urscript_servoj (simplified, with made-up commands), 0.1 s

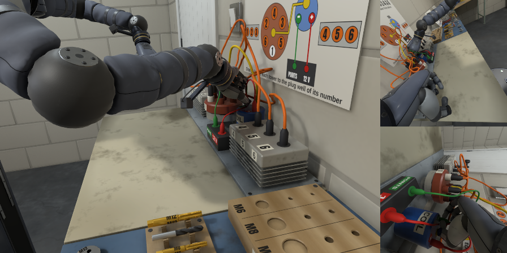R joints 52 34 -66 88 50 -30 -52, 663 -82 110, 77 -4 -64, 5 100 0, 0, tips 18 36 108, 18 57 109, 6 45 62, -10 43 56, -22 41 51. L joints 89 76 -108 116 115 -48 -42, 392 242 142, -16 -6 -98, -34 94 0, 11, tips 17 -29 106, 18 -65 107, 7 -44 74, -10 -40 66, -22 -39 59. Torso joints 786. Base. Camera 372 -721 321, 18 91 -37, 98 -21 -6
right: servoj([0.9047, 0.6008, -1.1488, 1.5426, 0.8671, -0.5323, -0.9059])
right: rq_move(254)
right: set_thumb([0.018, 0.036, 0.108])
right: set_index([0.018, 0.057, 0.109])
right: set_middle([0.006, 0.045, 0.062])
right: set_ring([-0.010, 0.043, 0.056])
right: set_little([-0.022, 0.041, 0.051])
left: servoj([1.5620, 1.3239, -1.8776, 2.0315, 2.0059, -0.8455, -0.7305])
left: rq_move(226)
left: set_thumb([0.017, -0.029, 0.106])
left: set_index([0.018, -0.065, 0.107])
left: set_middle([0.007, -0.044, 0.074])
left: set_ring([-0.010, -0.040, 0.066])
left: set_little([-0.022, -0.039, 0.059])
set_torso([0.786])
set_base([0.000, 0.000, 0.0000])

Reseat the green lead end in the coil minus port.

right: servoj([0.9036, 0.5912, -1.1584, 1.5196, 0.8771, -0.5270, -0.9152])
right: set_thumb([0.022, 0.061, 0.089])
right: set_index([0.023, 0.035, 0.092])
right: set_ring([-0.010, 0.044, 0.055])
right: set_little([-0.021, 0.041, 0.052])
left: servoj([1.5611, 1.3186, -1.8769, 2.0237, 2.0105, -0.8474, -0.7336])
left: set_index([0.017, -0.065, 0.107])
left: set_middle([0.007, -0.044, 0.073])
left: set_little([-0.021, -0.039, 0.059])
